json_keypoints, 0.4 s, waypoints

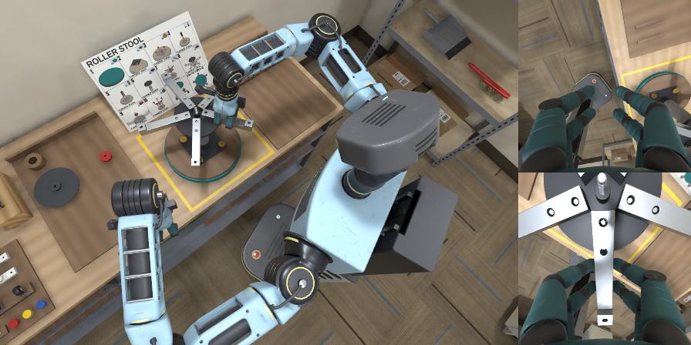R 448 -93 1064, 0 0 -100, 27 -96 0, 18, tips 18 -18 130, 19 16 131, -19 16 131, -19 -17 131. L 397 270 1126, 0 -1 -100, 80 -60 1, 26, tips 18 21 131, 19 -21 131, -19 -21 131, -19 21 131. Base. Camera 177 303 1861, 11 -34 -93, -86 -51 9
{"right": {"points": [447.8, -92.7, 1183.6, 443.0, -74.5, 1063.6, 453.1, -110.6, 1063.6], "thumb": [18.5, -17.6, 129.8], "index": [18.6, 16.2, 130.5], "middle": [-18.6, 16.3, 130.9], "ring": [-18.6, -17.3, 130.6]}, "left": {"points": [396.6, 270.6, 1246.5, 414.9, 255.8, 1126.6, 378.3, 283.3, 1126.4], "thumb": [18.2, 21.3, 130.7], "index": [18.6, -20.6, 130.7], "middle": [-18.6, -20.7, 130.9], "ring": [-18.6, 20.7, 130.7]}, "base": [0.0, 0.0, 0.000]}

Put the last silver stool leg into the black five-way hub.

{"right": {"points": [447.0, -92.1, 1172.4, 444.1, -81.3, 1052.4, 450.2, -102.9, 1052.4], "thumb": [18.5, 0.6, 122.6], "index": [18.6, -12.7, 114.7], "middle": [-18.6, -13.8, 113.6], "ring": [-18.6, 12.9, 113.5]}, "left": {"points": [396.4, 270.4, 1246.6, 414.8, 255.5, 1126.7, 377.8, 283.3, 1126.5], "index": [18.6, -21.0, 130.3], "middle": [-18.6, -20.7, 130.2], "ring": [-18.6, 20.5, 130.4]}}
